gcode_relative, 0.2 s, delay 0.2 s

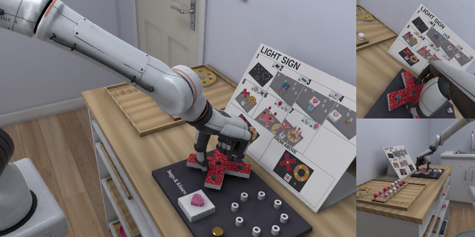R 558 -258 56, 1 -1 -100, 99 -15 1, 37, tips 21 27 176, 21 106 178, 9 63 89, -14 61 79, -31 59 72. Base. Camera 51 -742 639, 51 67 -54, 79 -61 0

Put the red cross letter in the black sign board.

G91 G1 X-0.1 Y-0.1 Z-0.8 A0.0 B0.0 C0.0 S22.4
